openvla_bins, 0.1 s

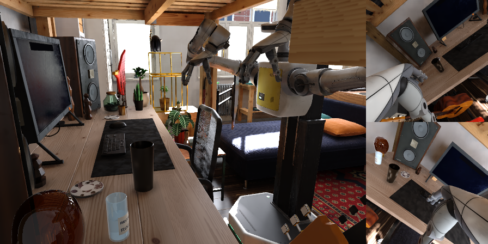R 71 -184 1155, 0 96 26, -97 7 -23, 104, tips 9 -10 133, 25 112 135, 7 113 135, -11 113 131. L 248 -139 798, 0 96 26, 97 -7 23, 104, tips 9 10 133, 25 -112 135, 6 -113 135, -11 -113 131. Camera 456, 0 -96 -26

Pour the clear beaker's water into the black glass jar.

128 134 130 128 128 128 255 128 128 128 128 128 128 128 128 128 128 128 128 128 134 130 128 128 128 255 128 128 128 128 128 128 128 128 128 128 128 128
